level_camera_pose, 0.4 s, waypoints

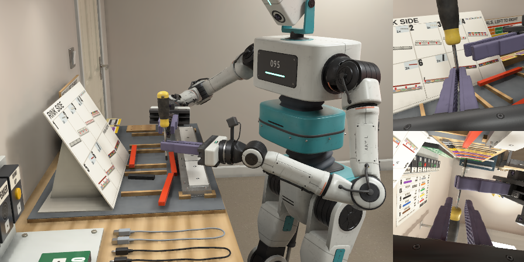R -92 363 1262, -1 4 -100, 100 2 -1, 24. L -92 402 1225, -94 0 33, 33 0 94, 5. Base. Camera 531, 0 28 96, 100 1 0
R477591565499504400600502499024 L477601556406500533533500594005 B500500500

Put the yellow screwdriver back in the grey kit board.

R478591565499501400600500499024 L477600556406500533533500594000
